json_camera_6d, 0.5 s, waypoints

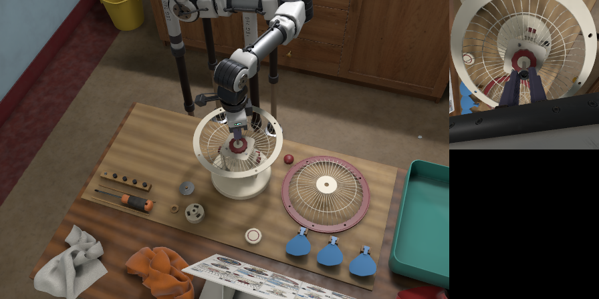R 33 -50 1317, 8 56 82, -15 -81 57, 16. Base. Camera 1297, -8 -56 -83
{"arm": {"position": [0.033, -0.050, 1.317], "rotation": [-0.985, 0.173, -0.020, -0.153, -0.811, 0.565], "gripper": 0.016}, "base": [0.000, 0.000, 0.000]}

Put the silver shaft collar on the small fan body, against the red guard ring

{"arm": {"position": [0.033, -0.045, 1.320], "rotation": [-0.985, 0.173, -0.021, -0.155, -0.810, 0.565], "gripper": 0.014}, "base": [0.000, 0.000, 0.000]}
